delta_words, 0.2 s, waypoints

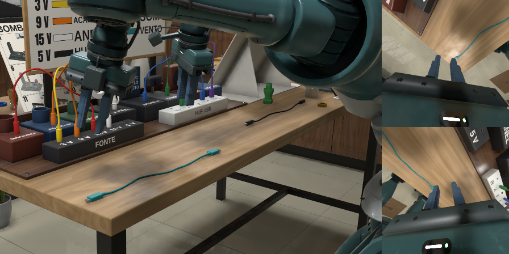R -5 252 1132, -10 98 17, -45 -20 87, 30. L -177 255 899, -24 97 5, 95 24 -19, 25. Base. Camera 385, 1 27 96, 100 -3 0

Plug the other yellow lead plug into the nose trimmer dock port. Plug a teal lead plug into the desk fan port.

R right 25 down 8 near 7 tipaway 2 ccw 4 tipright 7 L right 7 down 5 near 16 tipnear 7 cw 5
